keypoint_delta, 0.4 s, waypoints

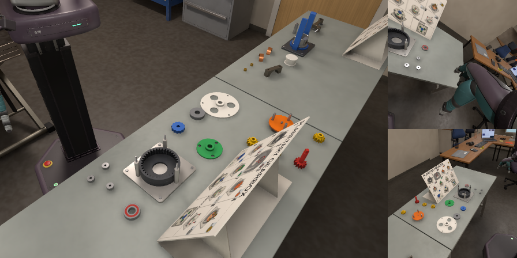R -431 484 502, 0 100 0, 56 0 -83, 72, tips 15 -12 123, 15 106 124, 6 44 75, -10 40 66, -22 39 60. Base. Camera 1518, 5 71 70, 100 -7 0

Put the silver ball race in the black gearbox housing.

R500606500500499500500499500t500500500i500500500m500500500r500500500l500500500
